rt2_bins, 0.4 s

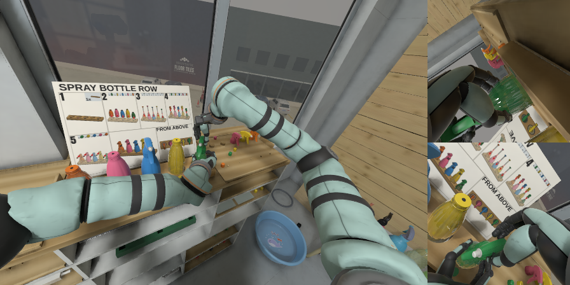R 585 -253 150, 0 -1 -100, 100 0 0, 28, tips 5 17 104, 18 56 105, 4 60 106. L 588 -262 71, 96 -3 -28, 3 100 -1, 36, tips 7 -15 104, 20 -67 105, 2 -60 104. Base. Head -31 19. Camera 226 -51 415, 68 -49 -55, -50 -85 15

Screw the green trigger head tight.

0 129 129 129 129 129 80 212 128 128 128 128 128 128 128 128 128 128 128 128 128 128 128 194 128 128 128 128 128 127 128 128 128 128 128 128 128 128
